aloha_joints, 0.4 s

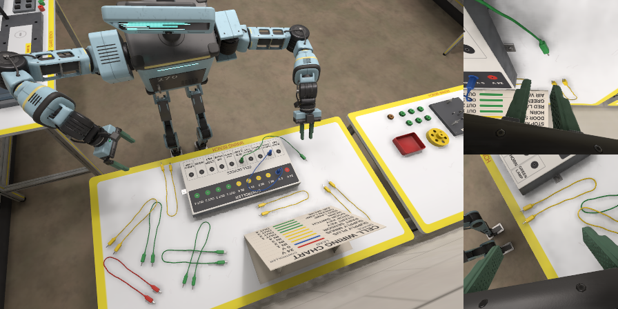R joints -10 117 43 114 126 -59 -37, 473 -271 214, 15 45 -88, 95 -31 0, 110. L joints 104 85 -78 107 -106 51 12, 553 485 125, 63 -5 -78, 22 97 11, 28. Torso joints 380. Base. Camera 988 -89 1056, -42 20 -88, 32 95 7
[1.814, 1.484, -1.363, 1.864, -1.851, 0.886, 0.210, 0.25, -0.173, 2.036, 0.747, 1.988, 2.194, -1.034, -0.647, 1.00, 0.380, 0.000, 0.000, 0.000]

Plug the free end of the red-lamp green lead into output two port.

[1.727, 1.465, -1.387, 1.916, -2.172, 0.813, 0.719, 0.25, -0.194, 2.039, 0.738, 1.989, 2.188, -1.017, -0.652, 1.00, 0.387, 0.000, 0.000, 0.000]
